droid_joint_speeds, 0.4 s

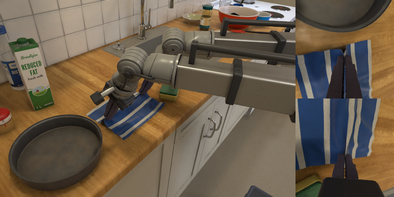R joints -36 144 145 -15 -68 -54, 714 239 947, 44 2 -90, 90 4 44, 2. L joints 23 104 92 10 -65 -113, 704 411 947, 44 2 -90, 90 4 44, 3. Torso joints 671. Camera 282 734 1398, 51 -62 -59, -76 -65 3

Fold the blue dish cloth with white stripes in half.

[-0.06, -0.026, -0.026, -0.55, 0.51, 0.32, 1.00, 0.03, -0.028, -0.028, 0.38, 0.60, -0.25, 0.93, 0.000]
